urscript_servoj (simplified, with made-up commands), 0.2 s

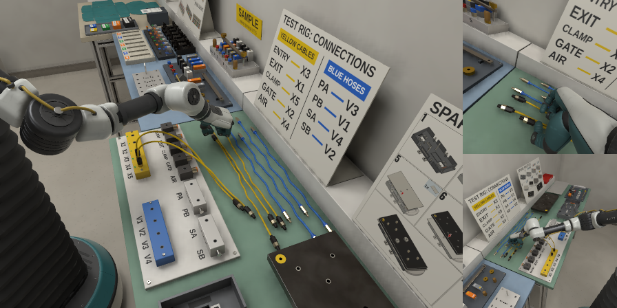R joints -1 49 76 33 -43 49, 430 -606 881, 17 16 -97, 69 -73 0, 9, tips 17 30 106, 18 64 108, 7 44 74, -10 40 66, -22 39 60. Torso joints 446. Base. Camera -312 -964 1480, 71 29 -64, 38 -92 0
servoj([-0.0197, 0.8631, 1.3319, 0.5832, -0.7583, 0.8581])
rq_move(232)
set_thumb([0.017, 0.030, 0.106])
set_index([0.018, 0.064, 0.108])
set_middle([0.007, 0.044, 0.074])
set_ring([-0.010, 0.040, 0.066])
set_little([-0.022, 0.039, 0.060])
set_torso([0.446])
set_base([0.000, 0.000, 0.0000])

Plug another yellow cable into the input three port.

servoj([0.0191, 0.8427, 1.2792, 0.6716, -0.7286, 0.6949])
set_thumb([0.017, 0.031, 0.106])
set_index([0.017, 0.064, 0.108])
set_middle([0.007, 0.044, 0.073])
set_ring([-0.010, 0.040, 0.065])
set_little([-0.021, 0.040, 0.060])
